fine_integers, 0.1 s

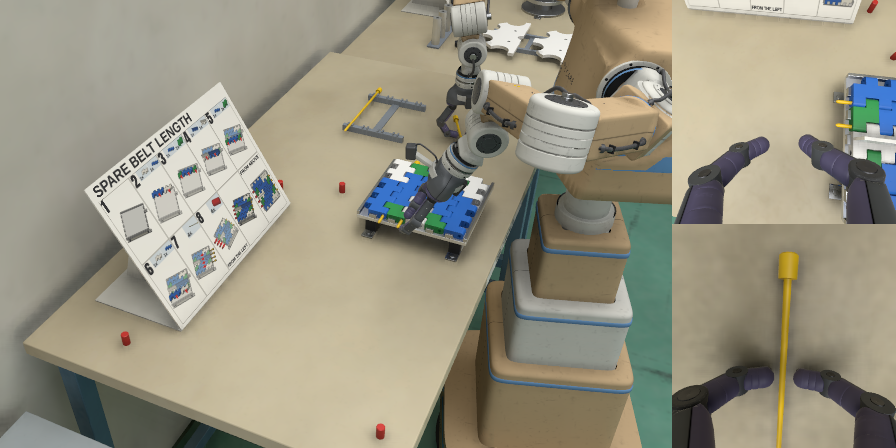R 272 -246 863, 0 0 -100, -99 -15 0, 16, tips 0 -17 130, 0 16 130. L 387 289 1004, 49 -7 -87, -13 -99 0, 28, tips 0 22 146, 0 -22 146. Base. Camera 384 1375 1830, 10 -78 -61, -99 -12 0
27204,-24576,86309,-23802,20457,-20,1574,0,-1666,13001,0,1569,13027,38702,28886,100352,29957,-2023,7980,2753,0,2235,14615,0,-2177,14617,0,0,0

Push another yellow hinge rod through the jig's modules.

27223,-24657,86196,-23799,20453,-22,1621,0,-1712,13018,0,1590,13049,38705,28894,100350,29947,-2019,7983,2774,0,2271,14566,0,-2213,14626,1,-1,-2
